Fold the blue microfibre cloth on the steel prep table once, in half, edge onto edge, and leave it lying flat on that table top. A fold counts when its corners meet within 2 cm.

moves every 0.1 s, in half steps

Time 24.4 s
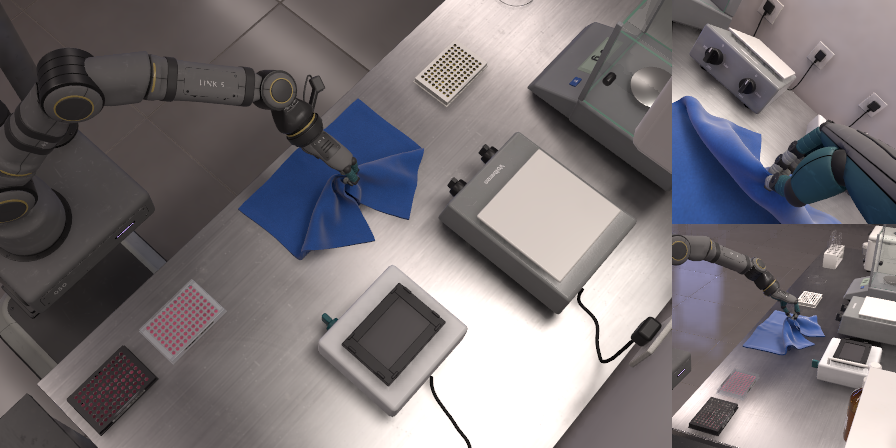C568 R507836412521598496572482433000t515533604i518545605m507546605e407764412

R472526523
R474528520
R476528518
R479526516
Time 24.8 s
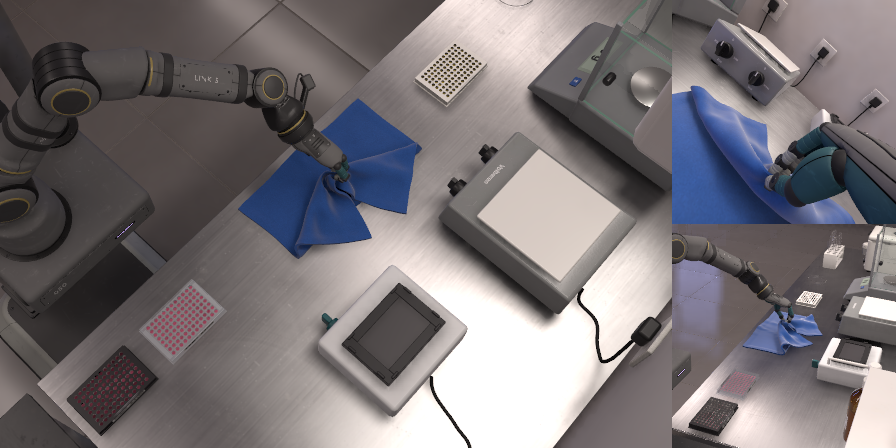C568 R503840415521598496572482433000t515533604i518545605m507546605e405763414

R481524512
R485522510
R486518508
R490512506
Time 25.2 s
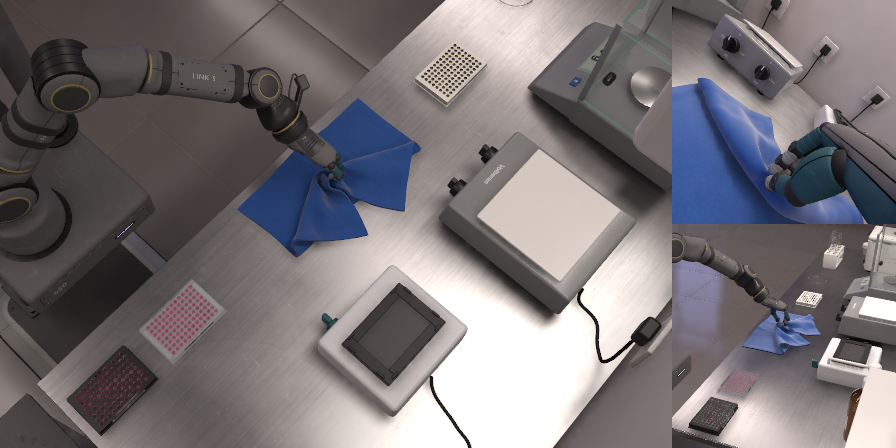C568 R500843417521598496572482433000t515533604i518545605m507546605e404763416

hold
hold
hold
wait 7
R500506500
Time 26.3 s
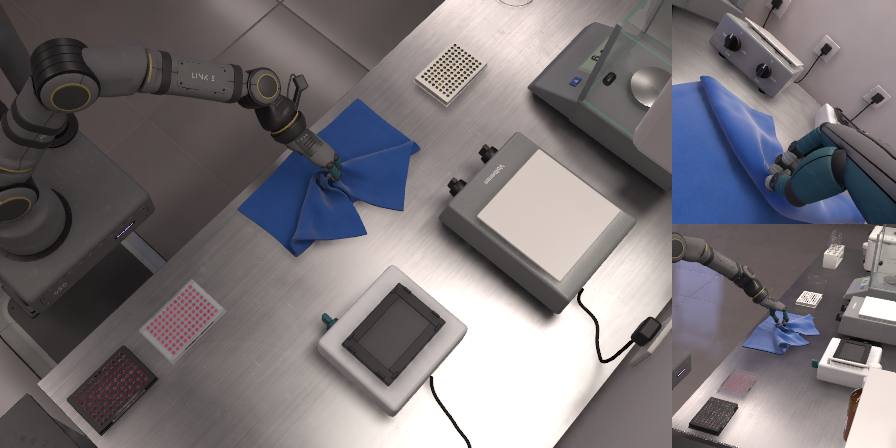C568 R500844418521598496572482433000t515533604i518545605m507546605e404763416

R499512502498498499500
R499516502
R497516501
hold
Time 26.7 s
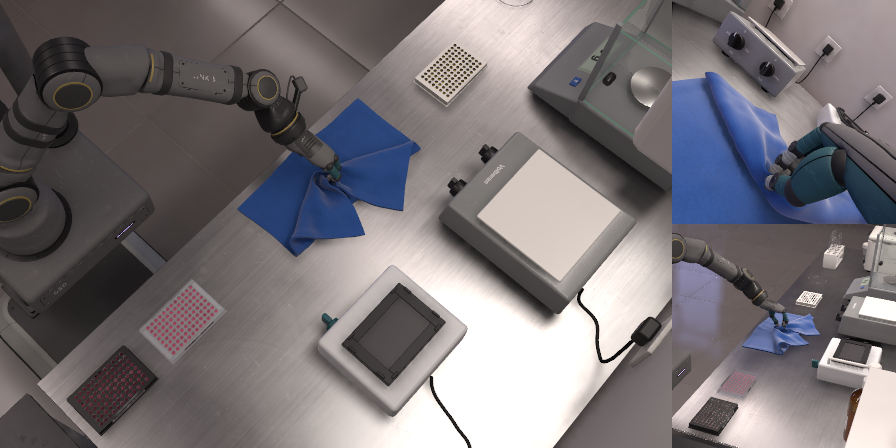C568 R500846418521598496573481434000t515533604i518545605m507546605e405764417

R498506499
hold
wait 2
Rt504537476
Rt501527485i498483490m497492495
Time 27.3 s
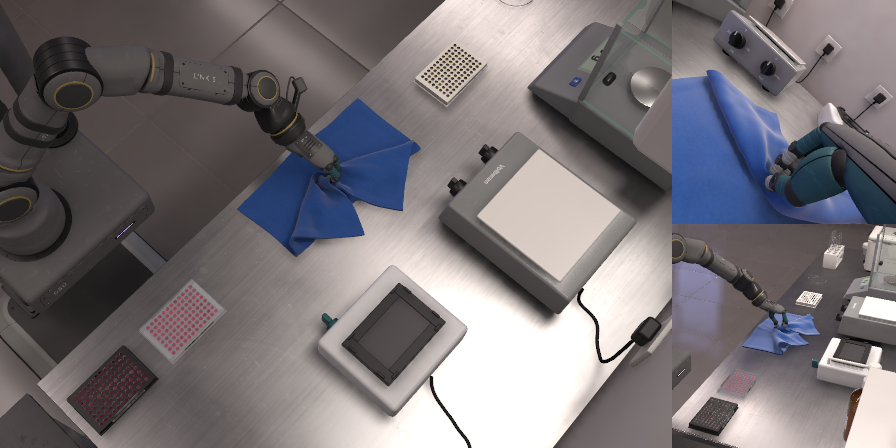C568 R500847418522598496573481434000t515533604i518545605m507546605e405764417

Rt498503497i499502498m497505499
Rt497485501i499515500m497515500
Rt498481501i500517500m498516500
Rt498479502i500517501m499515501
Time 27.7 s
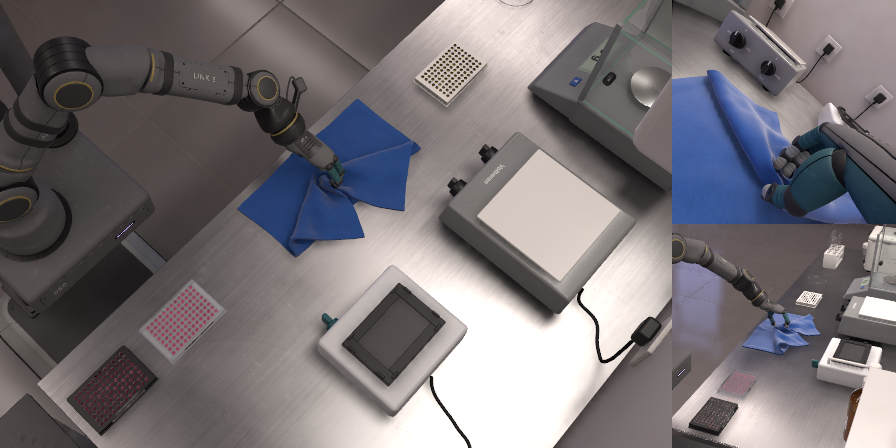C568 R500847418521598496573481434026t513521604i518559605m504560605e405764417

Rt499489500i500507500m499506500
Rt500497500m500501500
Rt500502500i500499500
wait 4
R499494497
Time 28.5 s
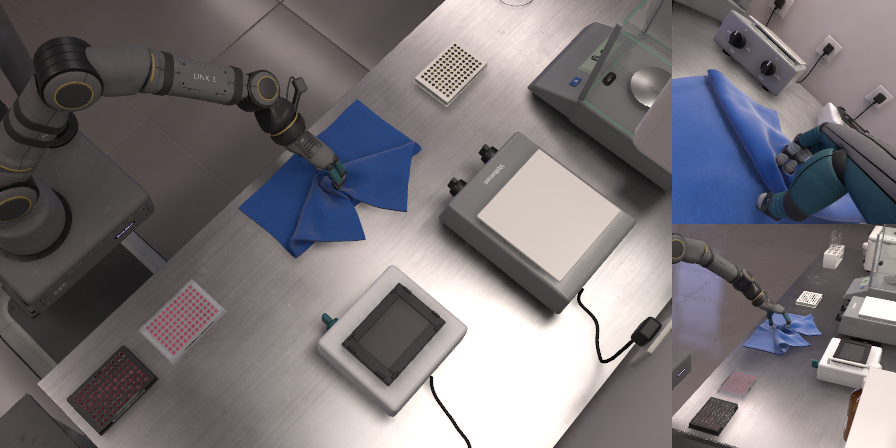C568 R500847418521598496573481434034t513516605i518563605m503563605e405764417

R499490497
R499486497
R499486497
R499488497
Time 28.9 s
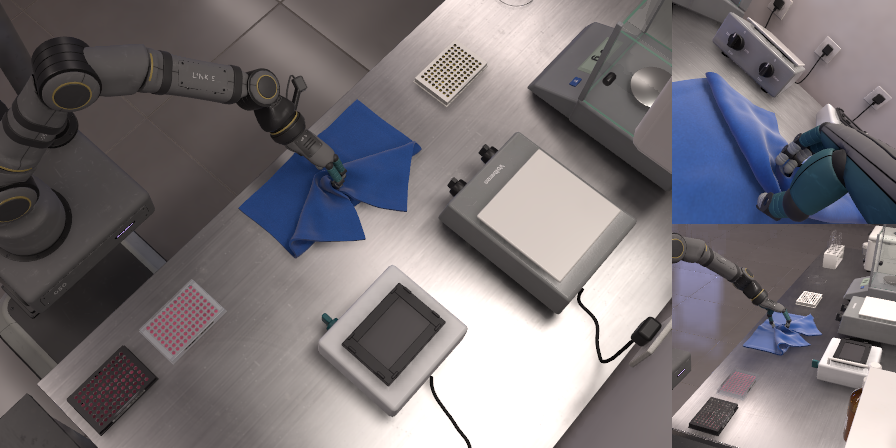C568 R500846418522598496573481434034t513516605i518563605m503563605e404764417

hold
hold
hold
hold
R501490498
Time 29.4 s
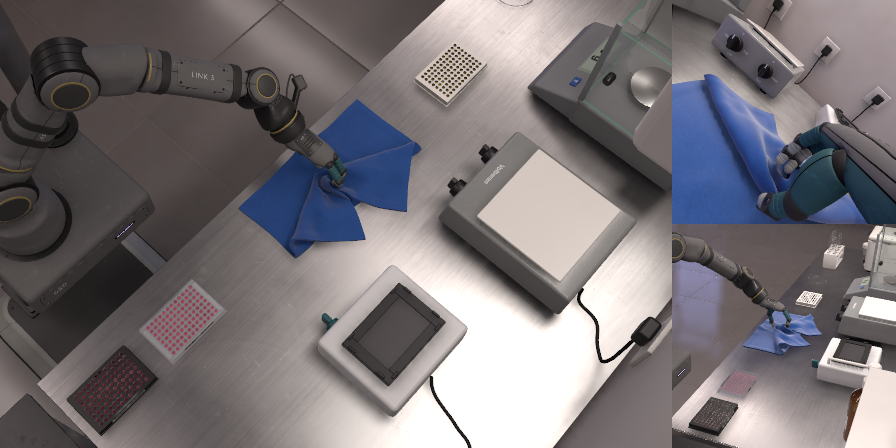C568 R500845418521598496573481434034t513516605i518563605m503563605e404763417

R502480497
R502470497503500499500
R502464497504500498500
R505460496505500496500
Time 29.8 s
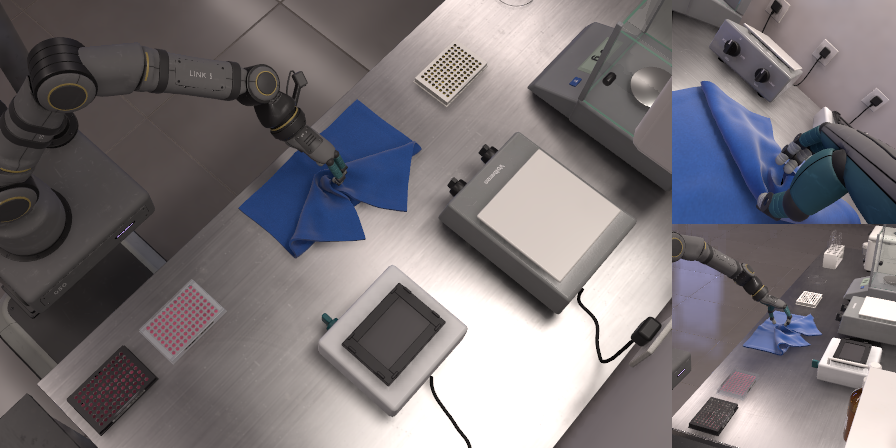C568 R500841418522598497573481434034t513516605i518563605m503563605e403762415

R510460494
R517460491505502496500
R522462490
R528466488504500498500
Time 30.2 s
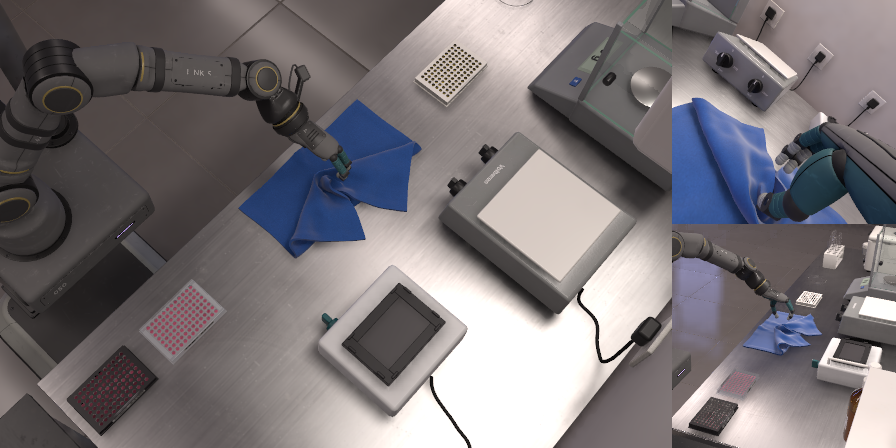C568 R502835417524597499572481433034t513516605i518563605m503563605e403761414

R529470489504500498500
R529474489
R524478491504500498500
R517486491502500497500
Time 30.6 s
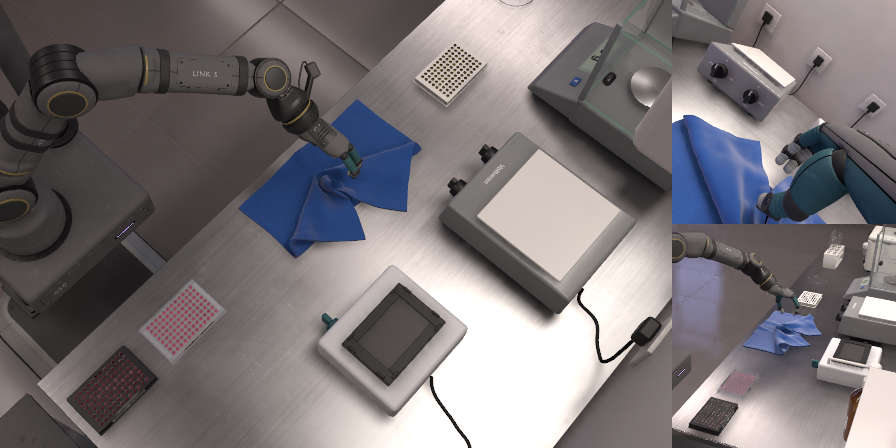C568 R507831416525597500572482433034t513516605i518563605m503563605e404762413

hold
hold
hold
hold
R510500492502494501500t500502500i500498500m500498500
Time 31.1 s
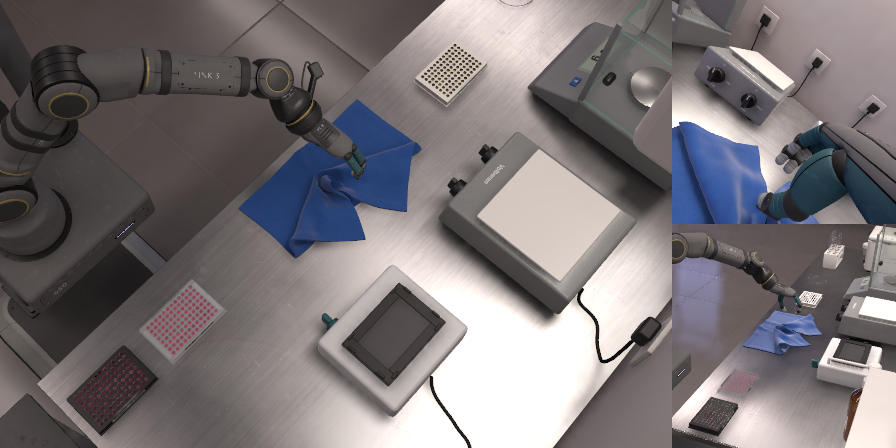C568 R508830416526597501571481432034t513516605i518563605m503563605e405762412

R522500485503486502500t500505499m500499500
R536502477505478503500t501514497i500492498m500496499
R546504473505472503500t500503499i500499500m500500501
R552506470508468502500t500497501m500499501
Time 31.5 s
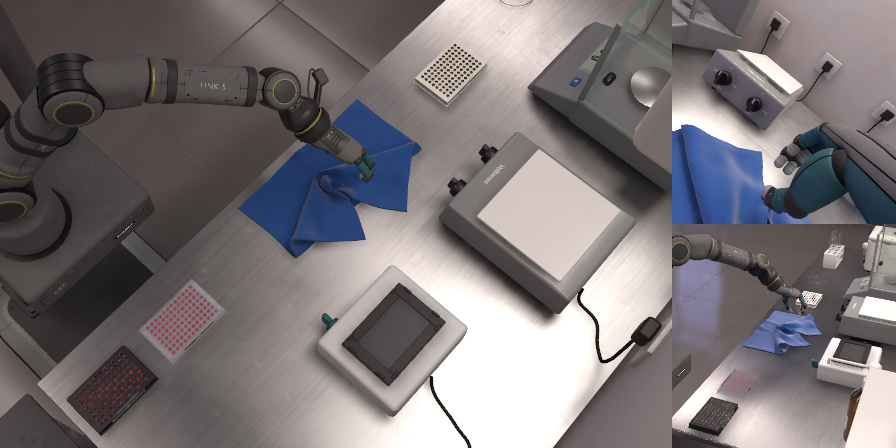C568 R513830414524597505578484439021t513525603i518557604m503560604e408763409

R555508470508464502500
R556514468508462502500
R556520468508460502500t500498500
R552528470511460502500
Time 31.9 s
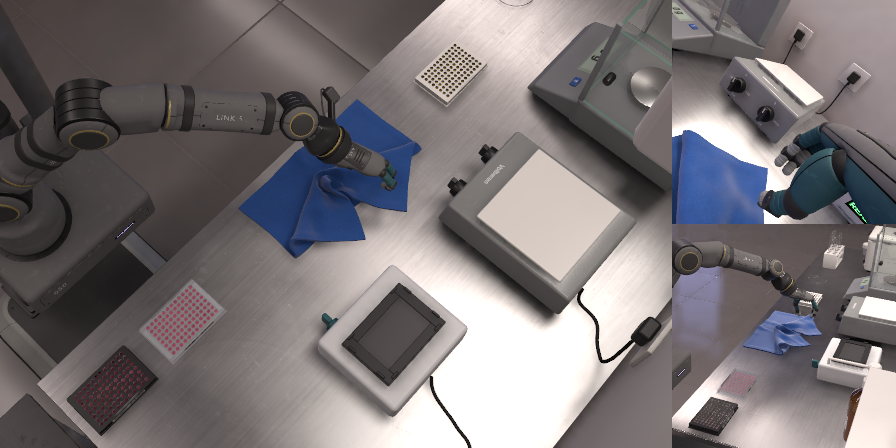C568 R521833410520597513589488455029t513518605i518560605m503560606e414768401

R548536470511462502500
R541542473511464502500
R536542475509466501500
R528540479509470501500
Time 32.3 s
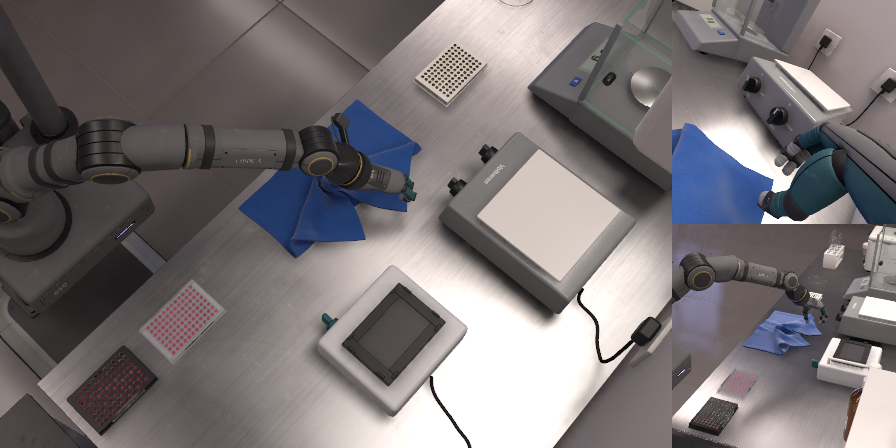C568 R528838406515597520595491471030t513518604i518560605m503560606e421777391

R522534483506474501500
R514522487
hold
R502504497
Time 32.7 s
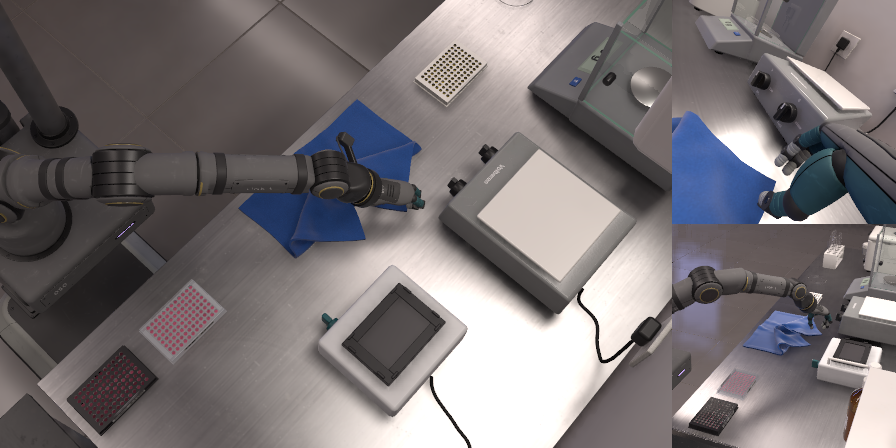C568 R531843404512596525598492484030t513518604i518560605m503560606e424784386

hold
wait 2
R498502499
R496506500501498498500
R495510501
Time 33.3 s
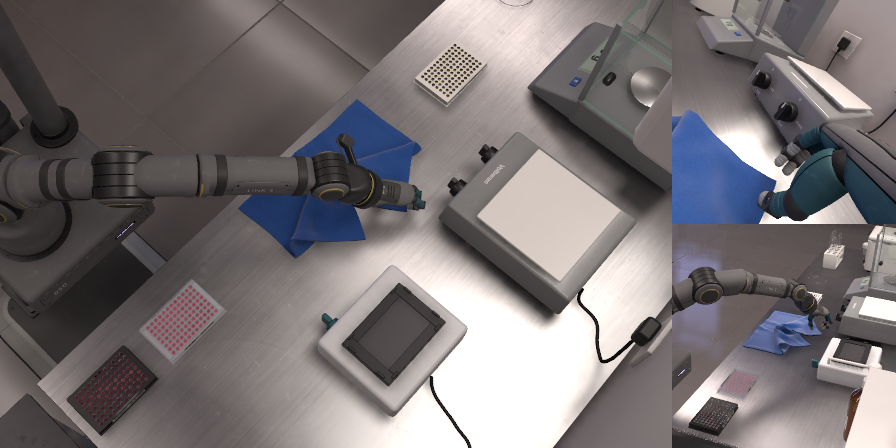C568 R531844404512596525598492485030t513518604i518560605m503560606e424784386

R494510503
R494512503
R494514503
R496514502
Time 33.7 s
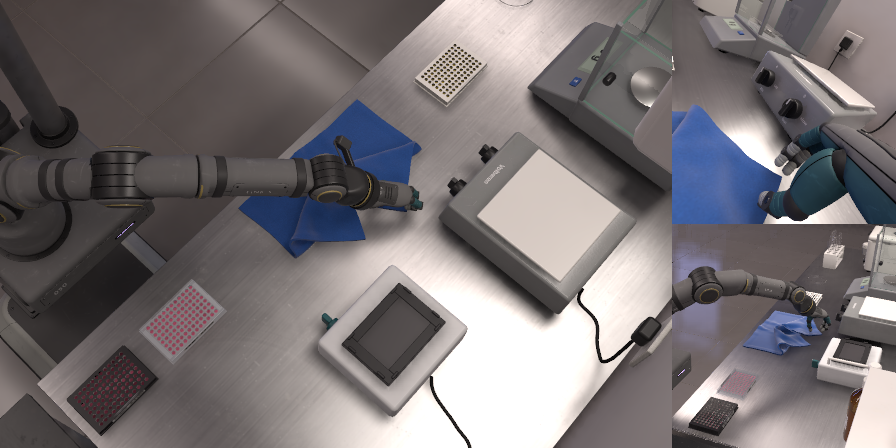C568 R531846405512596525599492485030t513518604i518560605m503560606e424783385

R496512502
R497512501
R498510499
R499510497
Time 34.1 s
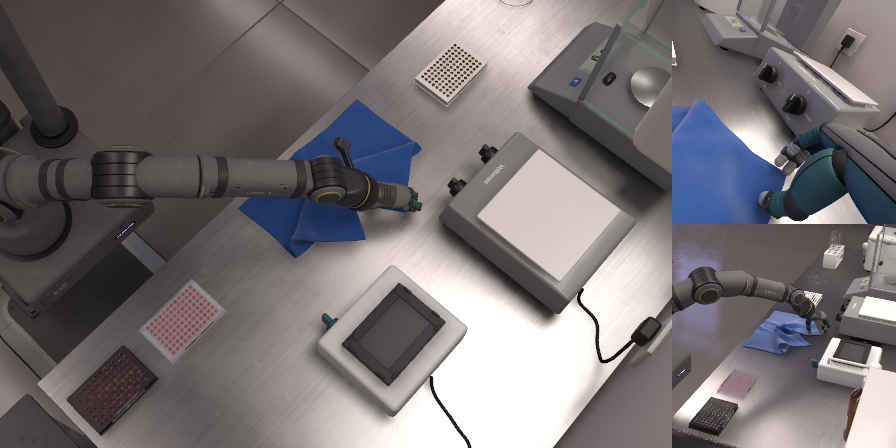C568 R530848405512596525599492485030t513518604i518560605m503560606e424784385

R501508498
R501508498
R498498499
R498498499
hold
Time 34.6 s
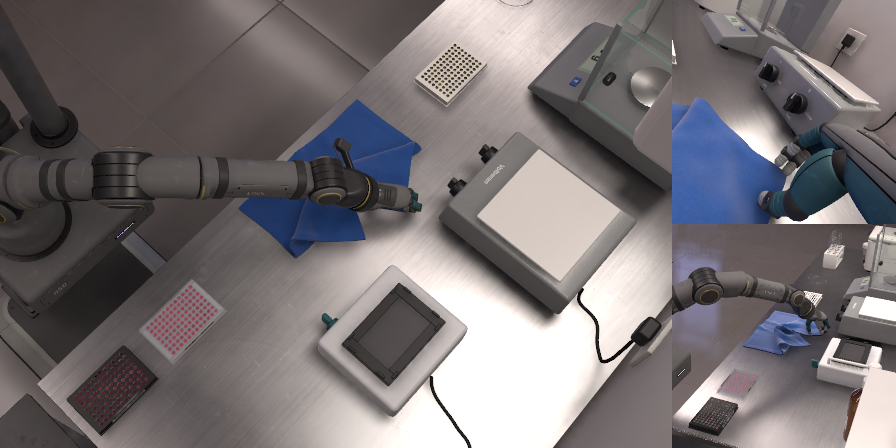C568 R530849405512596525599492485030t513518604i518560605m503560606e424784385

Rm500501499
Rt499500500
hold
hold
R499500497
R499502497
R499504497
Rm500500501
Rt499500501
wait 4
Rt500507499i500496500m500495500
hold
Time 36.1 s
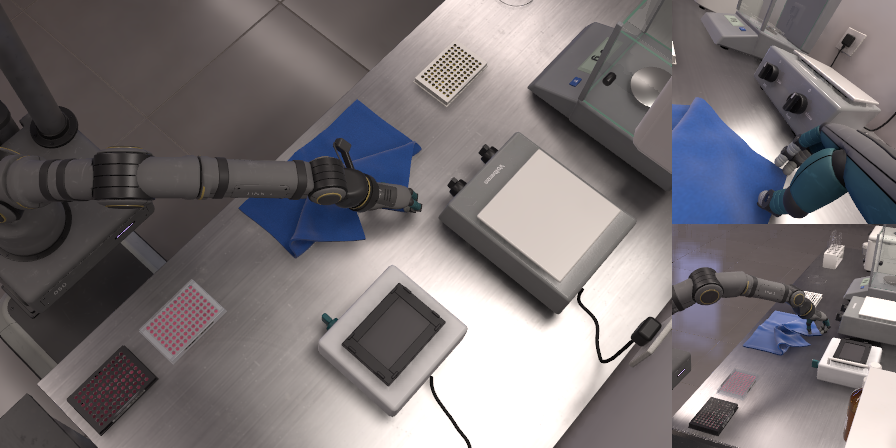C568 R530849405512596526599492485028t513519605i518560605m503560605e425784385

R501506498t500507499i500496500m500495500
Rt499504500i500496500m500495500
R498504499t499503500i500496500m500495500
R498504499t499503500i500496500m500495500
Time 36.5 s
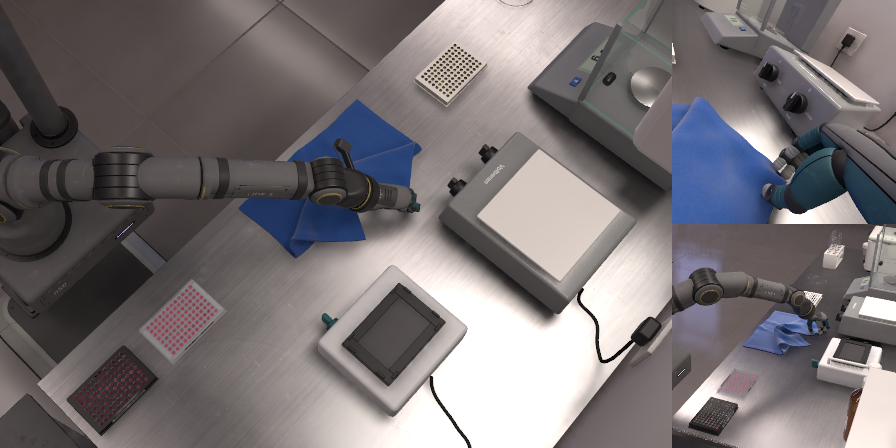C568 R531849405512596525599491485017t513525604i518555605m503554605e425785385

Rt499504500i500496500m500495500
Rt499504500i500496500m500495500
R498506499t499504500i500496500m500496500
Rt500504500i500495500m500496500
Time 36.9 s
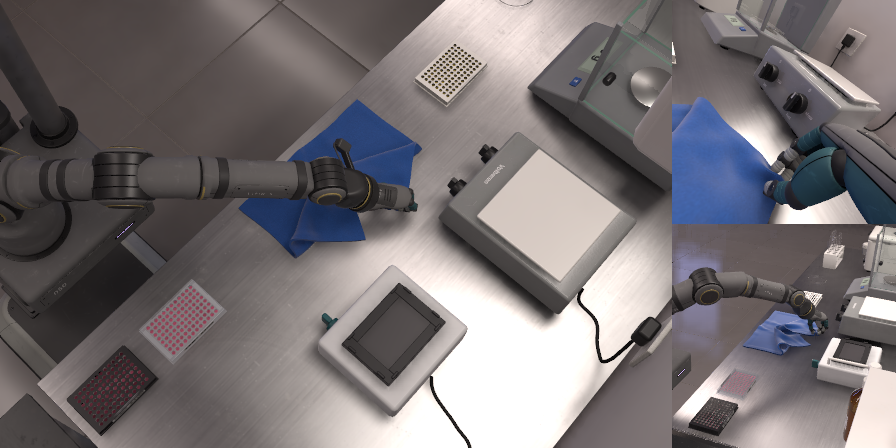C568 R531849405512596525599491485008t513529605i518551605m504548605e425785385

Rt500505500i500495500m500496500
Rt500505500i500495500m500496500
Rt499506499i500494500m500495500
R498506499t499502499i500494499m499500500
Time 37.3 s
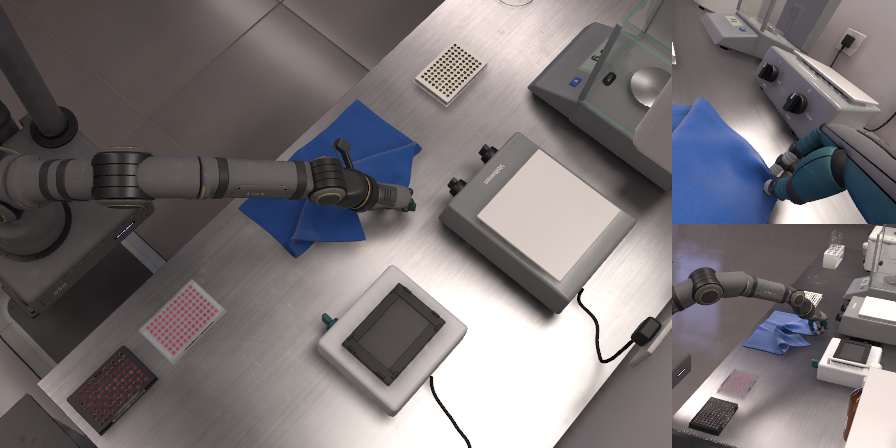C568 R531849405512596525599491485003t513530606i518546606m504545606e425784385

R498506499i500492498m500501500
R498506499t500506498i500496498m500498499
Rt500511497i499494498m501497499
Rt501515495i499493497m500495498
hold
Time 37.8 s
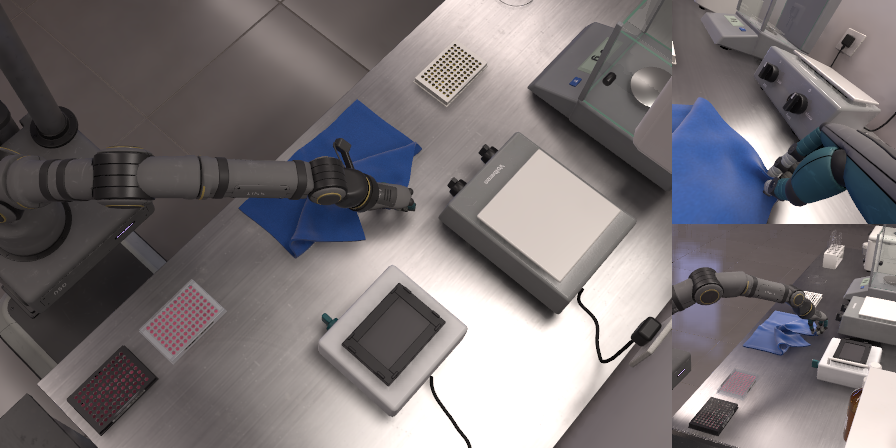C568 R531849405512596525599491485001t513530605i518544606m503544605e425784385

hold
R497496501497500501500t501516495i499491497
R496492502495498504500t501522491i498487494m501494497
R494484506491494504500t502524490i498485493m501493497
R490476508486492504500
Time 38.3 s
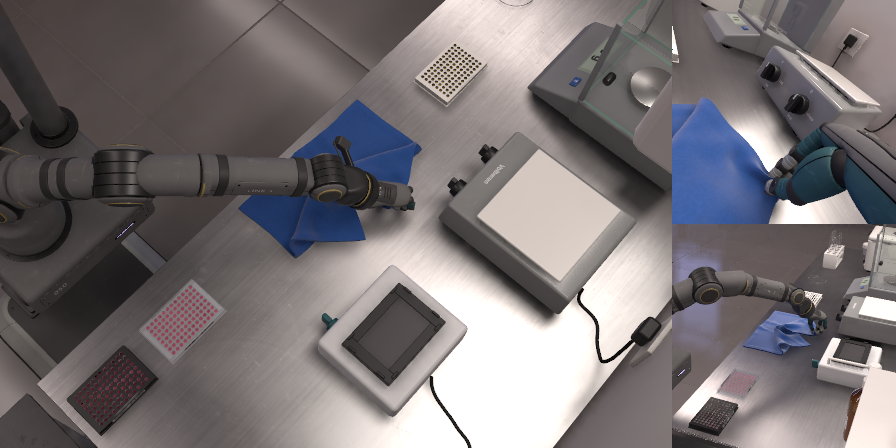C568 R530848405511597523599493486000t512531605i515544606m503544605e424784386

R488468512480490502500t503524490
R484464516477488503500
R482462519473484503500
R480462523470482503500
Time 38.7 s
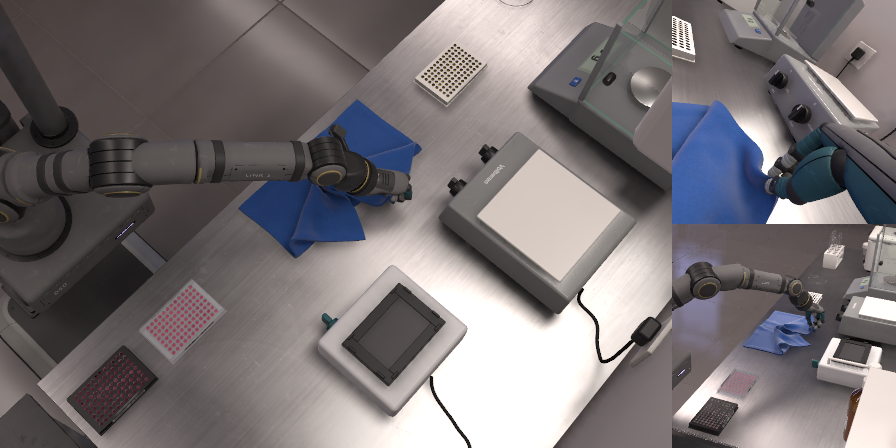C568 R528843407508599513600493494000t513532605i518544606m504544605e423781389

R478464526466480503500
R477466528464480502500
R476470530463480499500
R475472532463480499500
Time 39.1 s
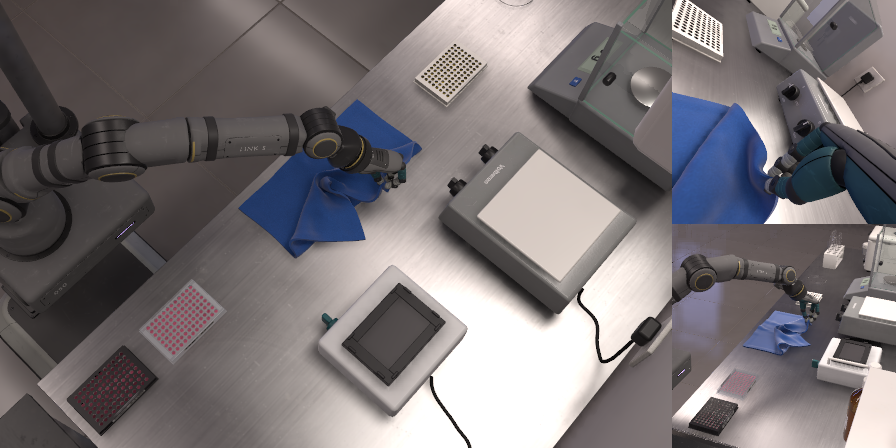C568 R525838410507600495600494506000t513532605i518544606m504544605e421777394

R476478530468482500500
R479482525473486498500
R485488514482490499500
hold
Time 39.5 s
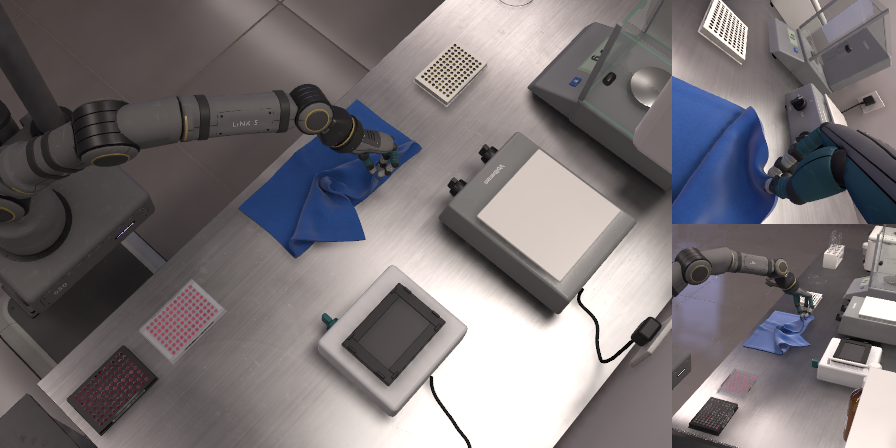C568 R522835413509598481599494515000t513532605i518544606m504544605e418773399

hold
hold
hold
R495494504494496499500
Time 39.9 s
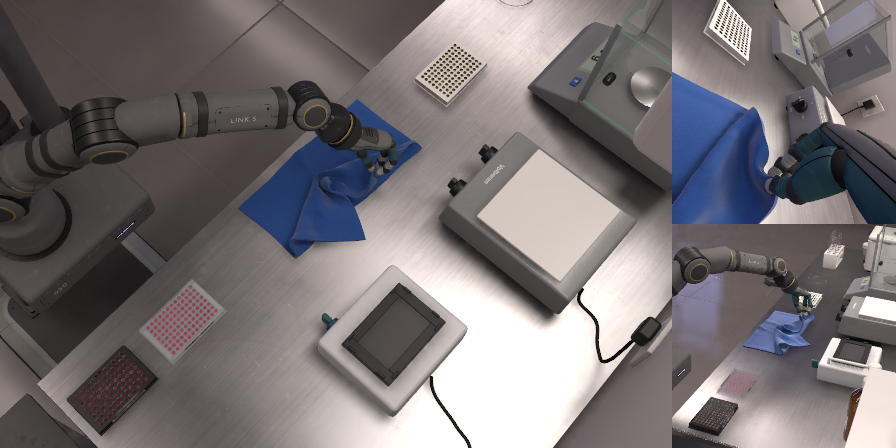C568 R521834414509597478598495517000t513532605i518544606m504544605e418773399

R491488511485492498500
R483484520477486496500
R477482528468482495500
R473482535463480492500
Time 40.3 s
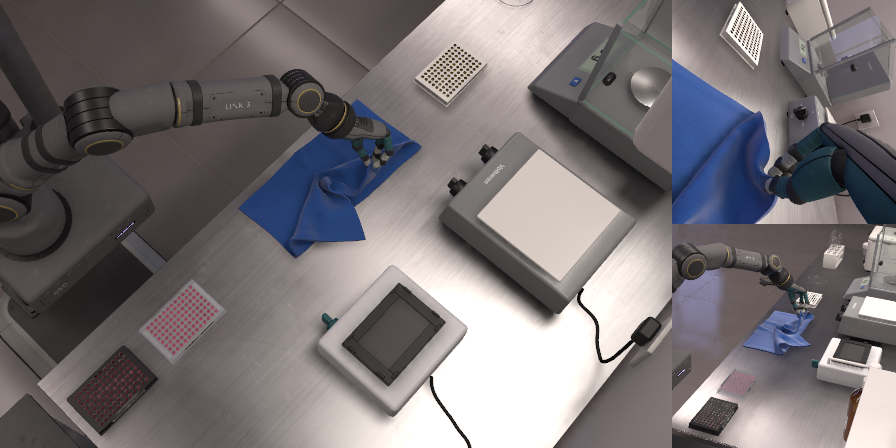C568 R519832417513593467597495524000t514532605i518544606m504543605e416771402

R471484538458478492500
R470486540459478490500
R471490538460478488500
R471494538460478488500
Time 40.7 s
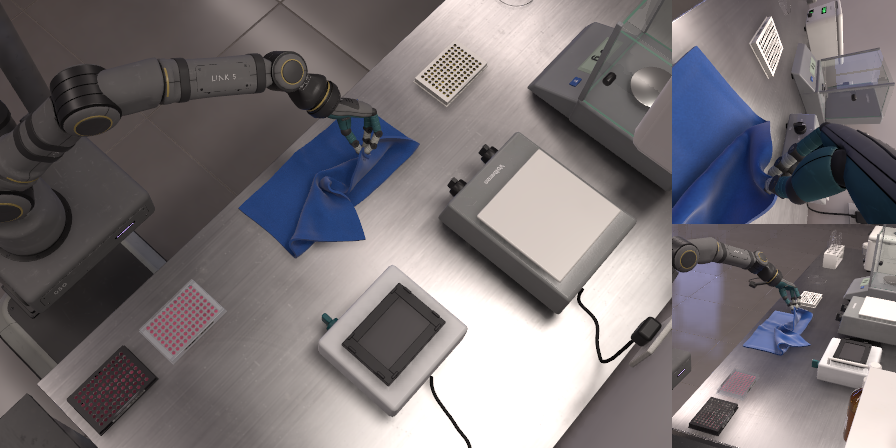C568 R516830421522585451594496535000t514532605i518544606m504543605e412767408

R473498538461478487500
R475504539460478486500
R479508541461478484500
R482512543462478482500
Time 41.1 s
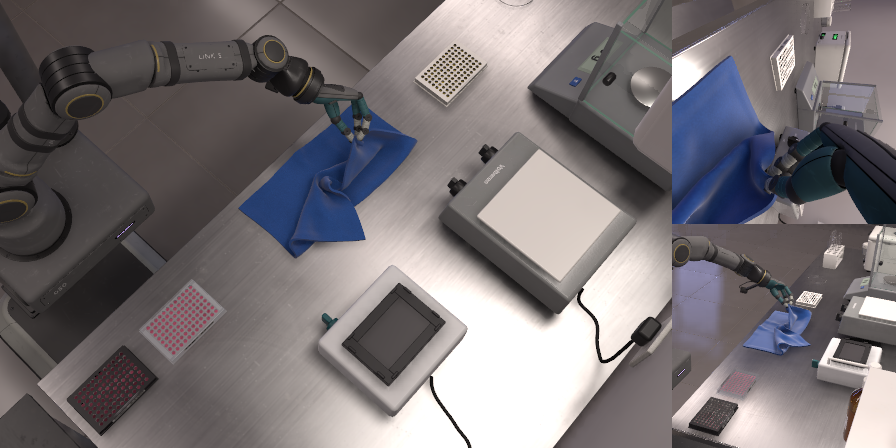C568 R512829428536568437588498548000t514532605i518544606m504543605e408765414

R485516545463478481500
R488520544464478479500
R490522545464478479500
R493522544465478477500
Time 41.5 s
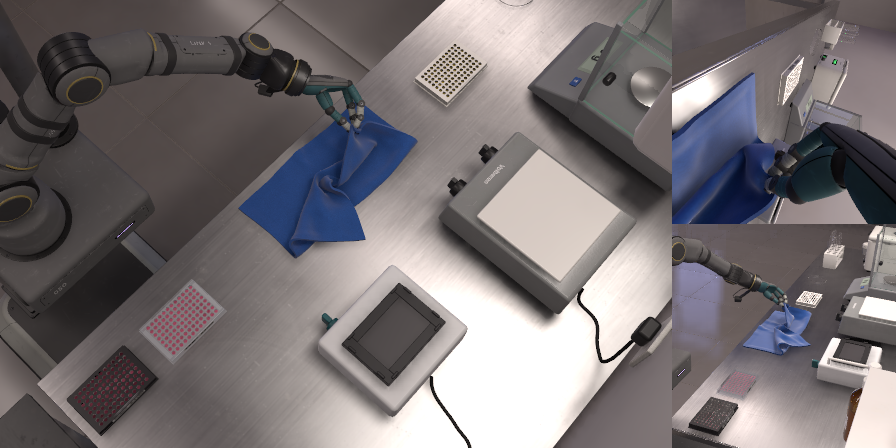C568 R512831435551550430581500558000t514532605i518544606m504543605e406767421

R494526545466478478500
R498524543471480478500
R498524538474482480500
R501524531481484482500
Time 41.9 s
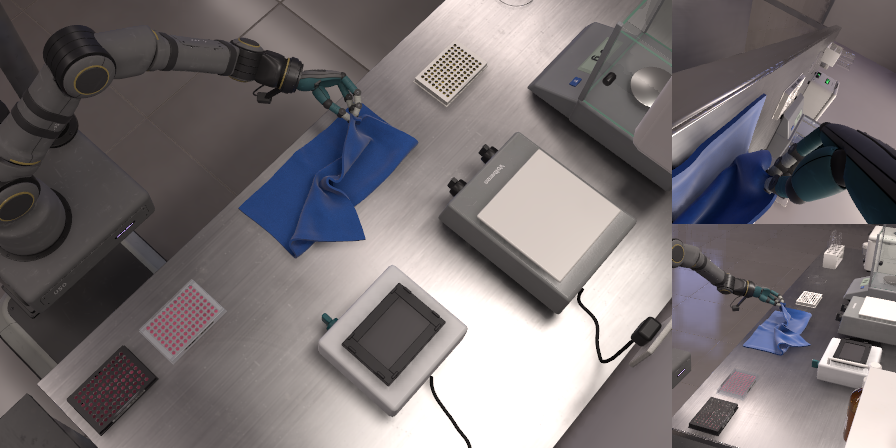C568 R512834442563532429575501567000t514532605i518544606m504543605e406771428

R501522526483486485500
R501520519486490487500
R500516516490492489500
R499510509
